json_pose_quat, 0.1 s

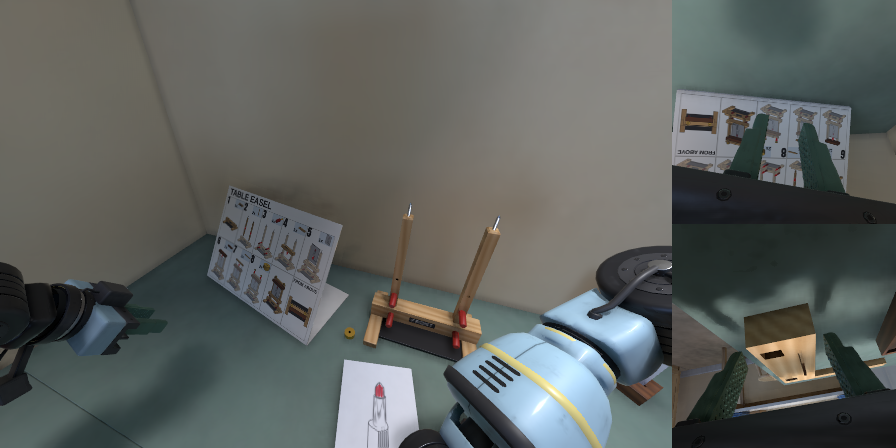R 237 -233 42, -24 -63 -74, 94 -35 0, 72. L 492 326 184, 55 -16 -82, 51 84 18, 30. Base. Camera 220 0 545, 86 0 -52, 0 -100 0
{"right": {"position": [0.237, -0.233, 0.042], "rotation": [0.204, 0.766, 0.533, -0.296], "gripper": 0.072}, "left": {"position": [0.492, 0.326, 0.184], "rotation": [0.301, 0.283, 0.911, 0.005], "gripper": 0.030}, "base": [0.000, 0.000, 0.000]}

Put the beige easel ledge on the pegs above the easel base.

{"right": {"position": [0.232, -0.246, 0.027]}}
